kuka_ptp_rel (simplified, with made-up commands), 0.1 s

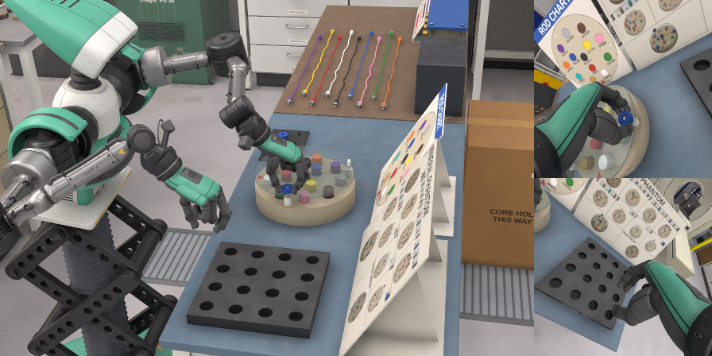R joints 103 92 -70 126 84 -80 33, 433 -342 181, 0 0 -100, 100 1 0, 31, tips 15 24 124, 23 70 125, 6 70 125, -10 40 66, -22 39 59. L joints 109 13 -94 91 64 -88 91, 541 -51 94, 0 0 -100, -98 -21 0, 19, tips 16 -30 124, 25 -63 125, 6 -64 125, -10 -40 60, -21 -40 54. Torso joints 231. Base. Camera 849 -1540 1039, -20 83 -52, 98 20 -5

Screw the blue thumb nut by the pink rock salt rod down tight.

R: GRIP(30.2)
L: PTP_REL {A1 -1.43, A2 3.42, A3 1.43, A4 1.14, A5 2.19, A6 6.60, A7 -13.44}
L: GRIP(4.4)
L: SET_thumb({thumb_x 0.0, thumb_y 1.8, thumb_z 1.1})
L: SET_index({index_x 0.2, index_y -1.2, index_z 1.1})
L: SET_middle({middle_x 0.1, middle_y -1.1, middle_z 1.1})
L: SET_ring({ring_x 0.1, ring_y -0.9, ring_z -1.6})
L: SET_little({little_x -0.4, little_y -1.2, little_z -1.1})
